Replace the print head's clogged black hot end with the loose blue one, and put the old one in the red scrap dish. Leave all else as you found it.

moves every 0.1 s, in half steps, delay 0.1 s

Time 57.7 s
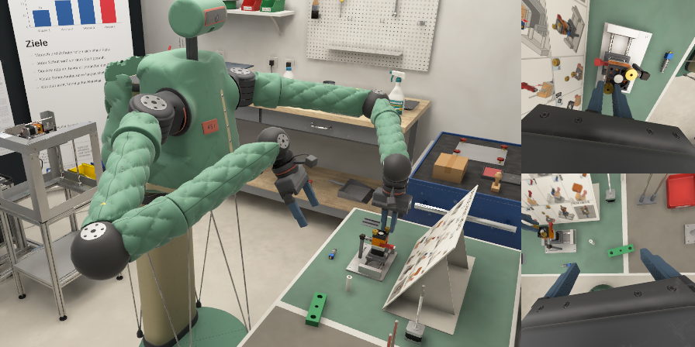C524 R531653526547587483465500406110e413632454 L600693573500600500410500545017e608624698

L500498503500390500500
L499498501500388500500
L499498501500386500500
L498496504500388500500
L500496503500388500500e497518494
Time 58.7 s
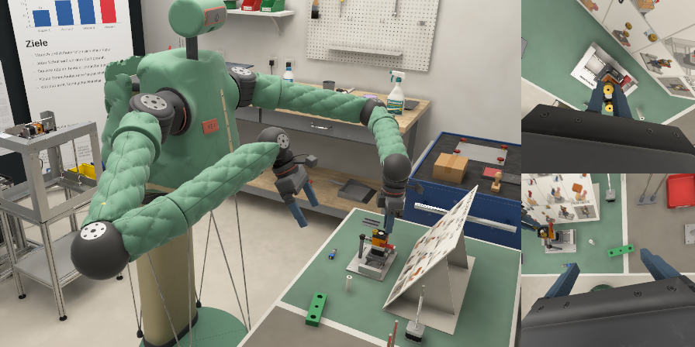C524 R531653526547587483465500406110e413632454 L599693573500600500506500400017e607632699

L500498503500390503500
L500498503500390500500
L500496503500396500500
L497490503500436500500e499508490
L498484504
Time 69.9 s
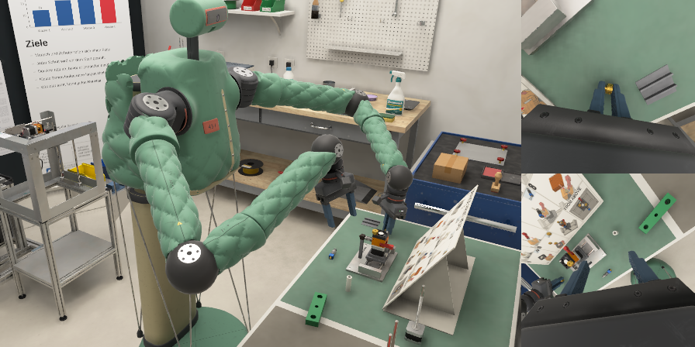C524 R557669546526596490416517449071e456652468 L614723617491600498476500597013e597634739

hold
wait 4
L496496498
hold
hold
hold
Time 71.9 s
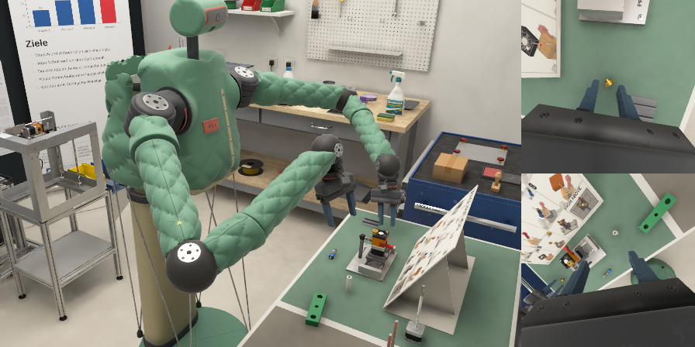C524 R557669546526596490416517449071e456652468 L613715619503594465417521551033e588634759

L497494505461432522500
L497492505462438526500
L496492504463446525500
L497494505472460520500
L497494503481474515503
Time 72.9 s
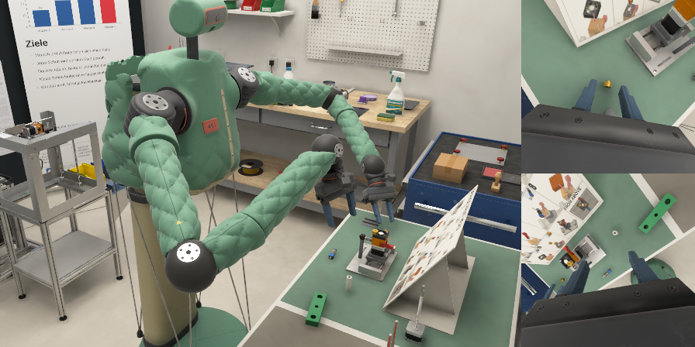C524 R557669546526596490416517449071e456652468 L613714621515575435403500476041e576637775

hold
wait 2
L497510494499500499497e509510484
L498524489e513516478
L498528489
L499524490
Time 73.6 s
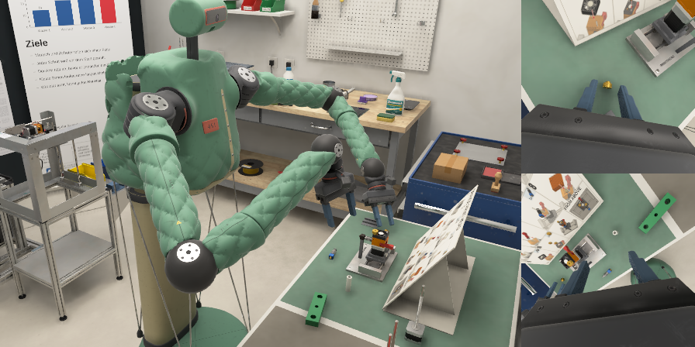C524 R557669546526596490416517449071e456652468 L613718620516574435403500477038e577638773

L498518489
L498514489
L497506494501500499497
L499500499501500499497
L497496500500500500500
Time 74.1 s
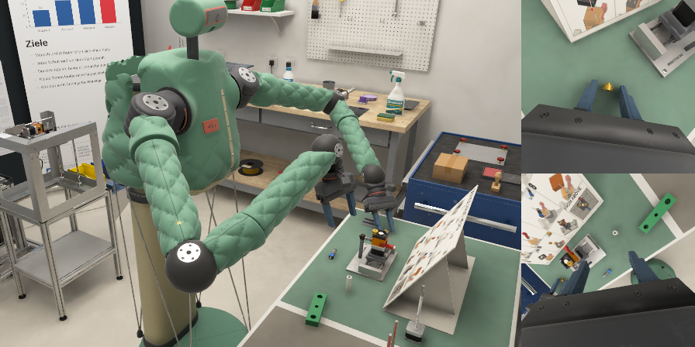C524 R557669546526596490416517449071e456652468 L614722617516574435403500477038e578642770

L497496500500500500495
hold
L497498500500500500495
hold
L497498500500500500495
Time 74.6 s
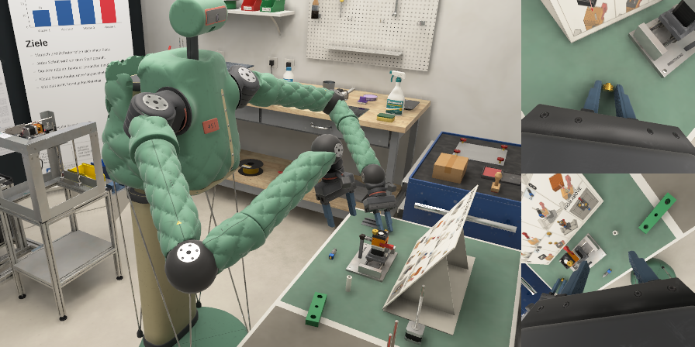C524 R557669546526596490416517449071e456652468 L614722618516574435403500477025e578641770

hold
L497496500500500500495
hold
L497496500500500500495
hold
L497496500500500500495
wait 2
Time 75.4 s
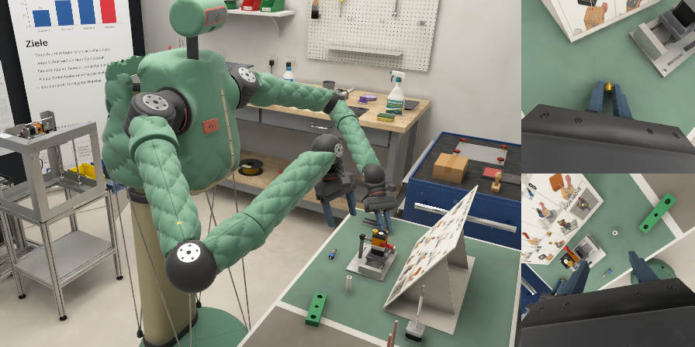C524 R557669546526596490416517449071e456652468 L614722618515574435403500477017e578641771

hold
L499478499
L499460499501498501500
L499466499502492514500
L497482497505482530500
L499492499510472547500e523500469
L499496501516462560500e528500462
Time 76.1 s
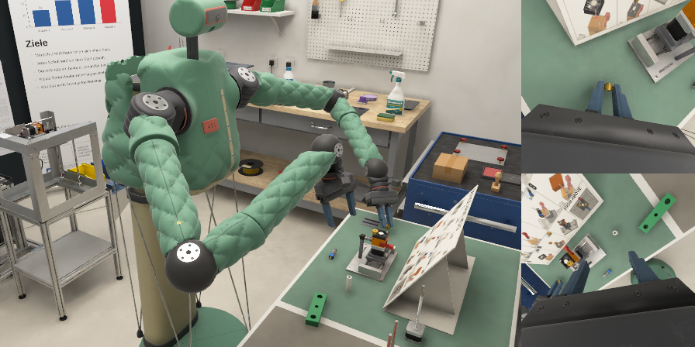C524 R557669546526596490416517449071e456652468 L614717617511577437405490470017e579639770

L497498503522458566500
L496498501526456565500
L497496500529452563500
L497496500534454559500
L499494501538454555500
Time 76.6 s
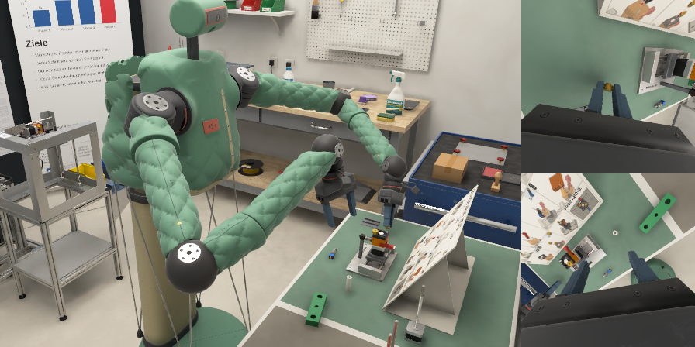C524 R557669546526596490416517449071e456652468 L614717618485587453443453432017e585640761

L499494501544452552500e535504434
L498498504546452548500
L498496504548452545500
L497496503549458540504
L497496503545464532500
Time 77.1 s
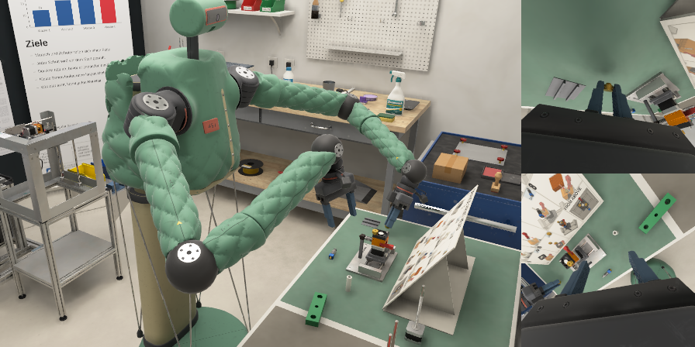C524 R557669546526596490416517449071e456652468 L614717619458587475501473404017e592640748

L499502501531476520500
L501504499518488508500
L500510500508494503500
L499516501
L497520500
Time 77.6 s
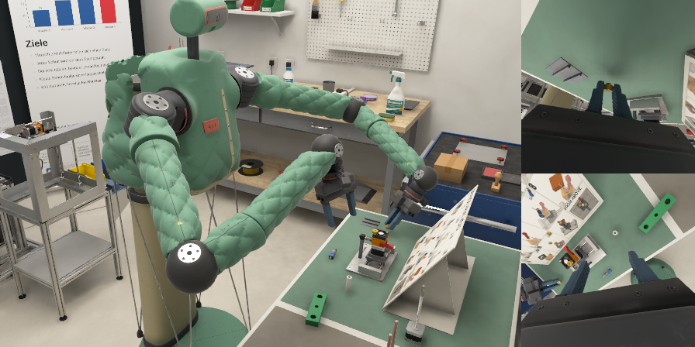C524 R557669546526596490416517449071e456652468 L615718619447584487523500403017e595641740

L499518499500500500519
L499508499
hold
L497496500
hold
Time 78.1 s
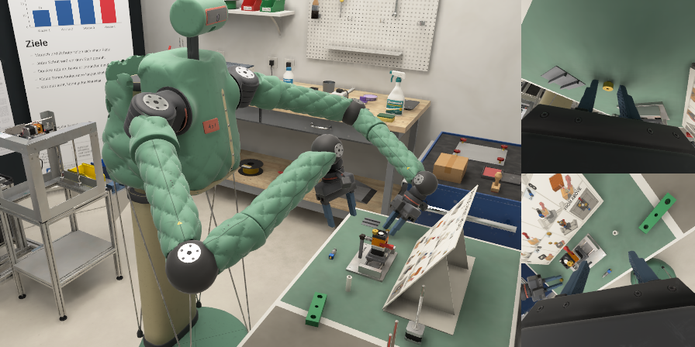C524 R557669546526596490416517449071e456652468 L615722619447584487524500403036e595643739

hold
R512506511504512502496e524492506 L497472500
R530516524510524505500e546486512 L496446501499502496500
R549526540514538509495e571502531 L496444504491510484500
R565536552516552512495e588500542 L493456507483520469500
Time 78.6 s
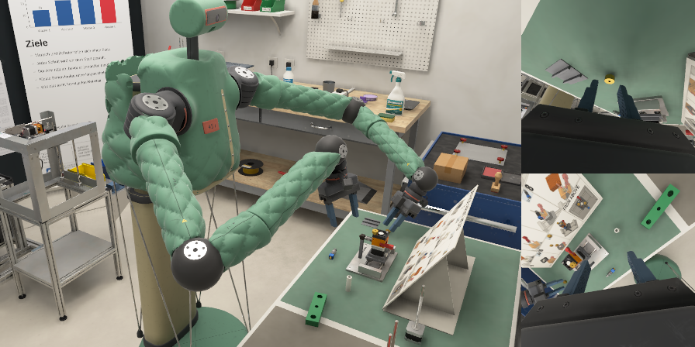C524 R560671549524597491411517457067e461650469 L615717619448584487523499403036e595641741

R576542561518560514500e598508555 L491460511481526461500
R580542562516564515495e598498555 L491460511481528455503
R575544559513562515500e592506560 L491460511483530454500
R568536552511558515495e581518564 L489458512486530454500
R549526540508542512500 L488458511488530454500e490474528
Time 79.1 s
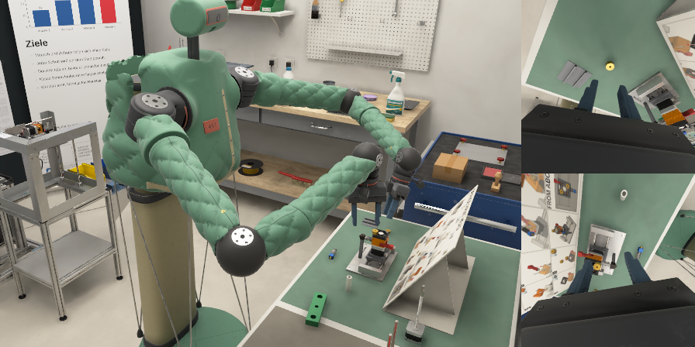C524 R581682564507600497401507512057e485650482 L613706622476595482496480402039e592633752

R530514524505526506495 L490458509491532454500
R512506511501514501500 L490458509496532453500
R503502503500506500495 L491458511498530453500
L489456512501530453500
R497496500501498499495 L489460512504528456500
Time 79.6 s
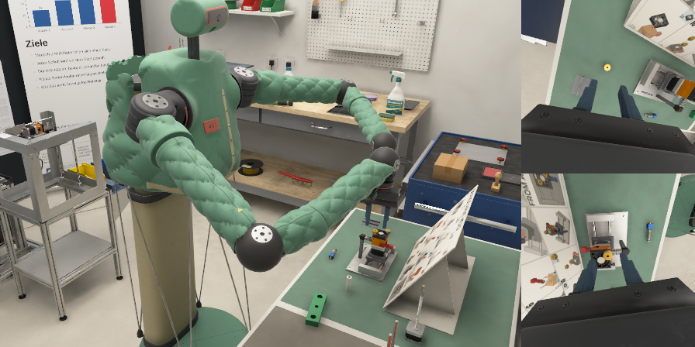C524 R589687570500600500406500535042e494654490 L611696625513596477460484410039e587626762

L492470509505522466500
R499498499500500500497 L496478504503514476500
L497486503502506487500
R497498500
hold
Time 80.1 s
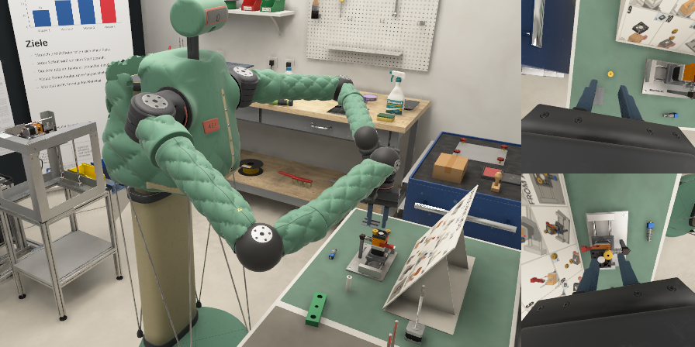C524 R589687570500600500406500535034e494654490 L610689627535591475442500418039e585624766

L497498500500500500500
hold
hold
R496496498
hold
R496496498
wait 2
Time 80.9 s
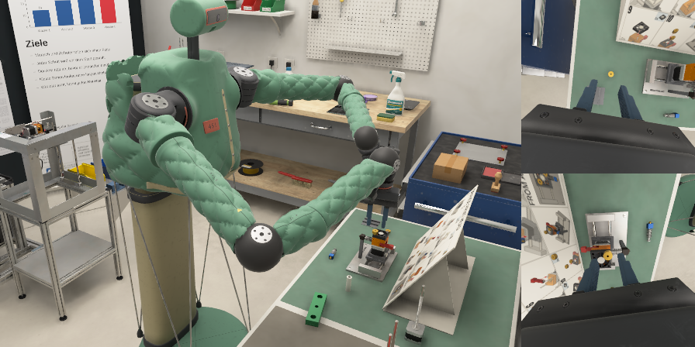C524 R589687570500600500406500535034e493654490 L610689627534591475442500418039e585624766

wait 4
R497508500500514500500
R497516500499528499500
R497520500499530499500
R497518500500524500500
R497518500500514500500
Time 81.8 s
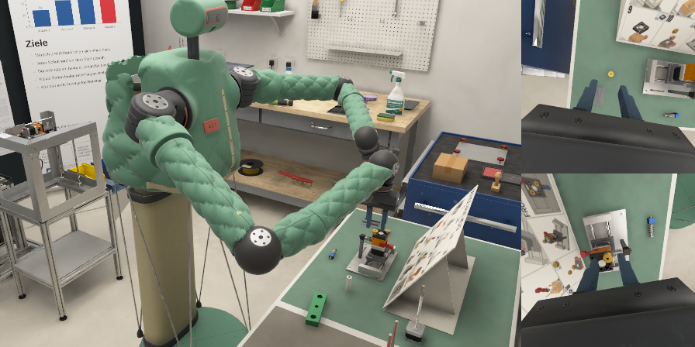C524 R589690570500600499413500549034e493657491 L610689627534591475442500418039e585624766

R496518498
R496510498
hold
hold
R499496499501500499466
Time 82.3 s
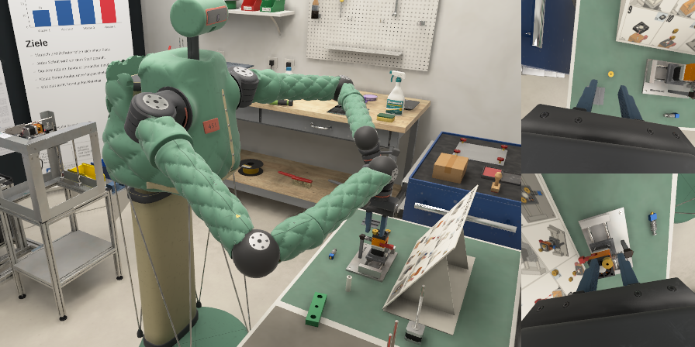C524 R589694570500600499416500554034e492659492 L610689627534591475442500418039e585624766

hold
R497498500500500500500
hold
hold
hold
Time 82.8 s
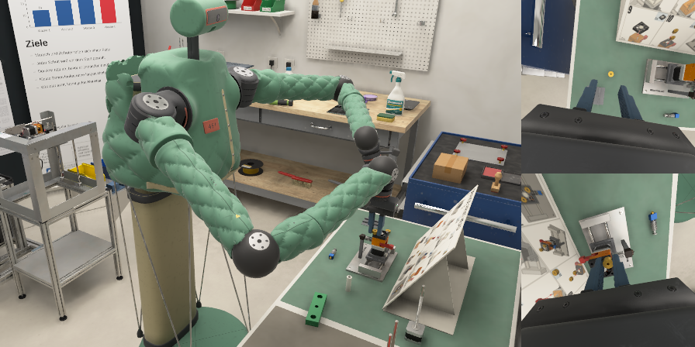C524 R589694570500600500416500554016e492659492 L610689627534591475442500418039e585624766

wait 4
R497498500500454500500
R497498500500410500500
R497498500500390500500
R497498500500390500500
R497498500500390500500
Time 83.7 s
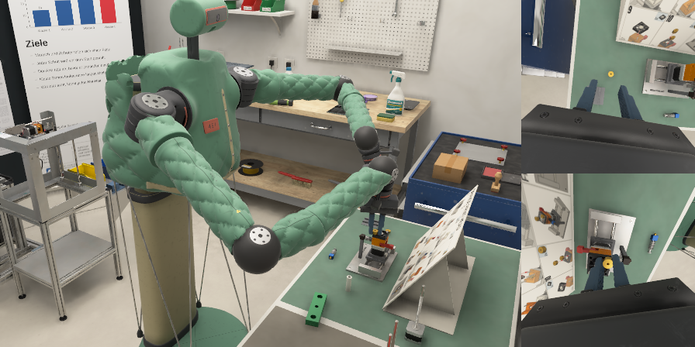C524 R589694570500600500400500503016e492654489 L610689627535591475442500418039e585624766

R497498500500390500500
R497498500500388500500
R497498500500388500500
R496498498499390499500
R496498498499388499500
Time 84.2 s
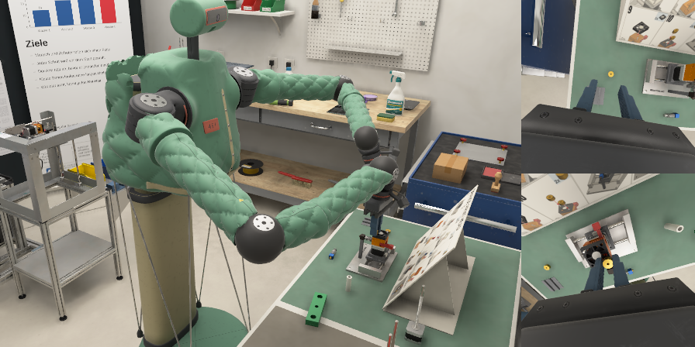C524 R589694570500600500446500416016e494645487 L610689627534591475442500418039e585624766

R496498498500386500500
R497498500500390500500
R497498500500388500500
R497498500500388500500
R496498498500386500500
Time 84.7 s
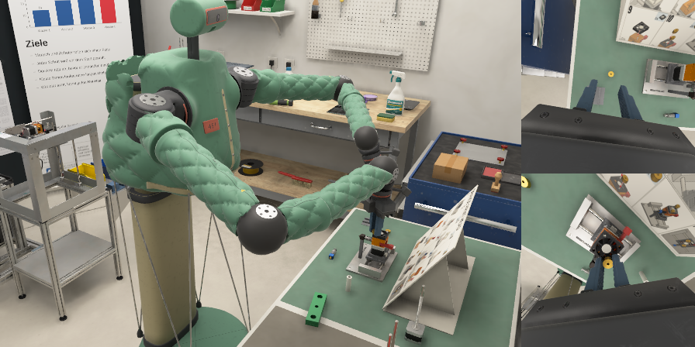C524 R589694570500600500545500411016e495637485 L610689627534591475442500418039e585624766

R496498498500388500500
R496498498500390500500
R497498500500388500500
R497498500500390500500
R497498500500388500500
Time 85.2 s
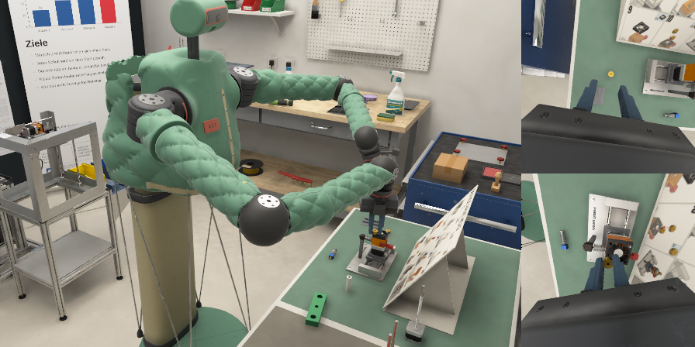C524 R589694570500600500600500495016e496631484 L610689627535591475442500418039e585624766

R497498500500388500500
R497498500500386500500
R497498500500388500500
R497498500500390500500
R497498500500388500500
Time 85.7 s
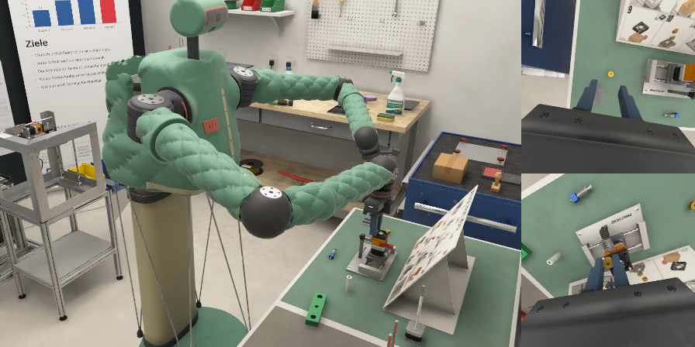C524 R589694570500600500555500584016e497626484 L610689627534591475442500418039e585624766

R497498500500388500500
R497498500500390500500
R497498500500400500510
R497498500500436500500
hold
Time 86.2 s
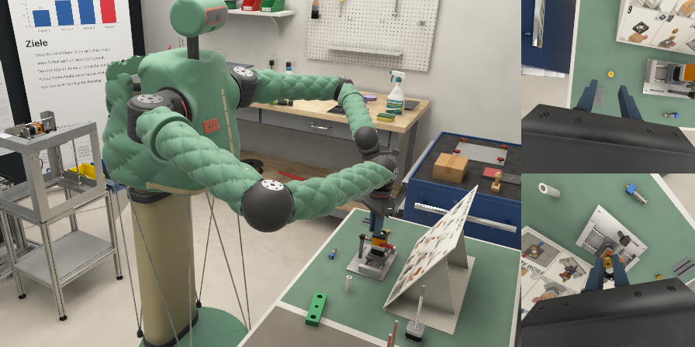C524 R589694570500600500458500591016e498622483 L610689627534591475442500418039e585624766

R497496500500496500500
R497496500500508500500
R497496500500546500500e505506506
R497498497500586500500
R497498497500608500500
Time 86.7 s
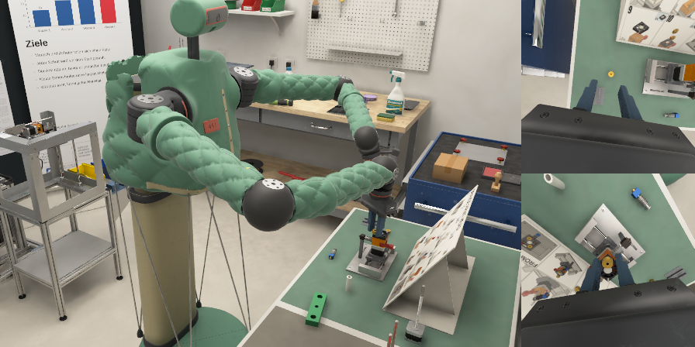C524 R589694570500600500461500592026e498622484 L610689627534591475442500418039e585624766

R497498500500612500500
R497496500499610499500
R497496500499610499500
R497498500501612499500
R497498500501612499500
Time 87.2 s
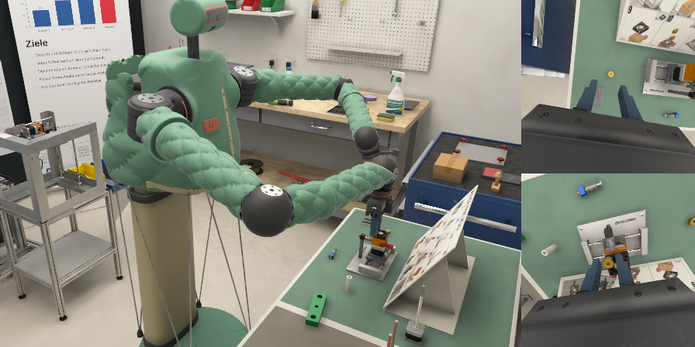C524 R589694570500600499558501581026e497626484 L610689627534591475442500418039e585624766

R496498498500610500500
R497496500500612500500e504520507
R499498501500612500500
R497498500500610500500
R497496500500614500500
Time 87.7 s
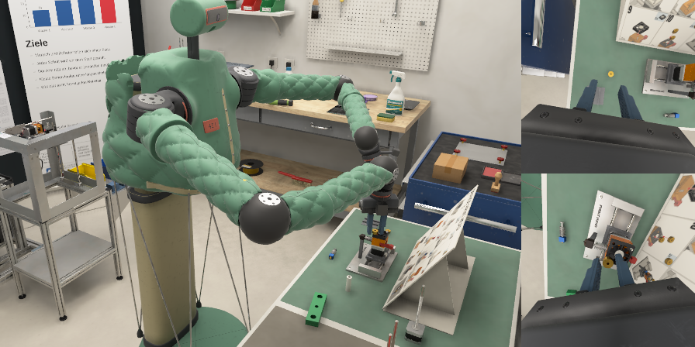C524 R589694570500600500600500492026e496631484 L610689627534591475442500418039e585624766

R497496500499612499500
R497498500499610499500
R497498500500612500500
R496498498501612499500
R497498500500612500500
